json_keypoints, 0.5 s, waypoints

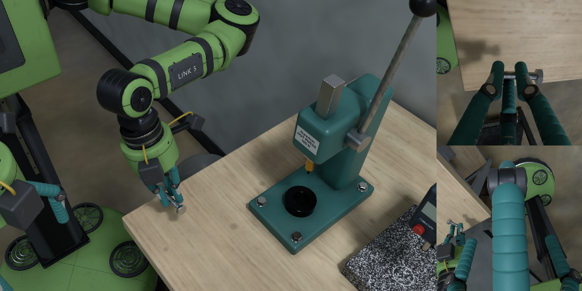R 481 -66 264, 0 0 -100, 0 -100 0, 102. L 417 177 80, 22 12 -97, 83 50 25, 15. Camera 812 -36 720, -51 41 -75, 61 79 1
{"right": {"points": [480.7, -65.8, 384.0, 480.7, -4.7, 264.0, 480.6, -126.7, 263.9]}, "left": {"points": [390.4, 162.6, 196.6, 431.8, 185.4, 84.9, 402.5, 167.7, 76.0]}}

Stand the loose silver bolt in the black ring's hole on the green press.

{"right": {"points": [480.7, -65.7, 383.9, 480.8, -4.7, 263.9, 480.7, -126.7, 263.8]}, "left": {"points": [373.6, 187.7, 198.1, 437.4, 217.4, 100.3, 419.4, 219.7, 91.4]}}
